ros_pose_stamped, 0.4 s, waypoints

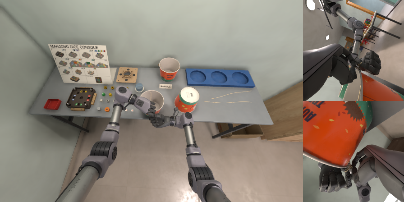R 474 8 939, 2 70 72, 2 72 -70, 0, tips 14 42 108, 21 49 109, 5 44 64, -12 42 57, -28 39 52. L 497 -15 943, 7 -69 -72, 68 56 -48, 0, tips 15 -41 108, 21 -49 109, 5 -44 67, -12 -42 59, -27 -39 54. Base. Head 0 62. Camera 224 0 1596, 47 0 -88, 0 -100 0
right_pose: {position: {x: 0.4736, y: 0.0083, z: 0.9387}, orientation: {x: -0.376, y: 0.006, z: -0.013, w: 0.927}}
right_gripper: {position: 0.0000}
right_thumb: {thumb_x: 0.0142, thumb_y: 0.0417, thumb_z: 0.1079}
right_index: {index_x: 0.0210, index_y: 0.0489, index_z: 0.1089}
right_middle: {middle_x: 0.0050, middle_y: 0.0445, middle_z: 0.0643}
right_ring: {ring_x: -0.0117, ring_y: 0.0420, ring_z: 0.0573}
right_little: {little_x: -0.0275, little_y: 0.0393, little_z: 0.0524}
left_pose: {position: {x: 0.4965, y: -0.0155, z: 0.9435}, orientation: {x: 0.328, y: 0.868, z: -0.336, w: 0.164}}
left_gripper: {position: 0.0000}
left_thumb: {thumb_x: 0.0146, thumb_y: -0.0410, thumb_z: 0.1082}
left_index: {index_x: 0.0210, index_y: -0.0491, index_z: 0.1089}
left_middle: {middle_x: 0.0050, middle_y: -0.0440, middle_z: 0.0665}
left_ring: {ring_x: -0.0116, ring_y: -0.0415, ring_z: 0.0589}
left_little: {little_x: -0.0275, little_y: -0.0392, little_z: 0.0535}
base: {forward: 0.0000, left: 0.0000, turn_left: 0.000}
head: {pan: 0.001, tilt: 1.083}

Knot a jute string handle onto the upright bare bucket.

right_pose: {position: {x: 0.4750, y: 0.0059, z: 0.9379}, orientation: {x: -0.406, y: 0.005, z: 0.004, w: 0.914}}
right_thumb: {thumb_x: 0.0160, thumb_y: 0.0458, thumb_z: 0.1061}
right_index: {index_x: 0.0210, index_y: 0.0442, index_z: 0.1059}
right_ring: {ring_x: -0.0115, ring_y: 0.0413, ring_z: 0.0578}
right_little: {little_x: -0.0271, little_y: 0.0376, little_z: 0.0537}
left_pose: {position: {x: 0.4971, y: -0.0153, z: 0.9438}, orientation: {x: 0.328, y: 0.869, z: -0.330, w: 0.169}}
left_thumb: {thumb_x: 0.0161, thumb_y: -0.0451, thumb_z: 0.1063}
left_index: {index_x: 0.0211, index_y: -0.0456, index_z: 0.1067}
left_middle: {middle_x: 0.0050, middle_y: -0.0440, middle_z: 0.0664}
left_ring: {ring_x: -0.0114, ring_y: -0.0413, ring_z: 0.0593}
left_little: {little_x: -0.0271, little_y: -0.0385, little_z: 0.0536}
base: {forward: 0.0000, left: 0.0002, turn_left: 0.000}
